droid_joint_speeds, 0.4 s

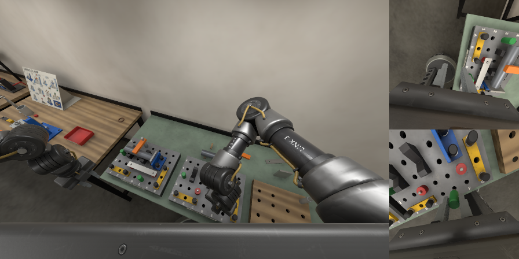R joints 77 -5 -127 135 -73 -35 84, 227 -98 154, 0 0 -100, -58 -82 -1, 23. L joints 88 78 -112 130 -71 -16 25, 309 450 227, 0 0 -100, 91 -42 0, 32. Torso joints 940. Base. Head 0 51. Camera 126 1 810, 63 0 -78, 0 -100 0

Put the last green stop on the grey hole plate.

[-0.22, 0.04, -0.08, -0.27, 0.07, -0.12, -0.27, 0.91, 0.00, 0.00, 0.00, 0.00, 0.00, 0.00, 0.00, 0.71, 0.000, 0.000, 0.000, 0.000, 0.00, 0.00]
